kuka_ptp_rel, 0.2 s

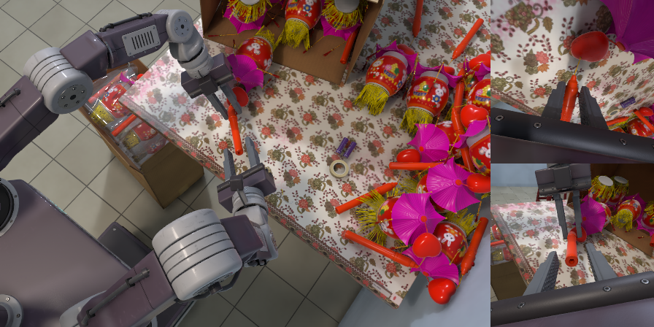R joints 23 35 129 104 60 167, 499 -136 861, 64 64 -42, 76 -46 45, 46. L joints -10 64 46 36 65 45, 586 -46 810, 5 -55 -83, 74 -54 40, 24. Torso joints 525. Camera 202 -347 1742, 30 19 -94, 61 -79 3

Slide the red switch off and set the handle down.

R: PTP_REL {A1 2.73, A2 -1.95, A3 1.66, A4 -2.83, A5 0.66, A6 -2.24}
L: PTP_REL {A1 0.00, A2 -0.07, A3 0.12, A4 0.02, A5 -0.05, A6 -0.04}
L: GRIP(21.5)
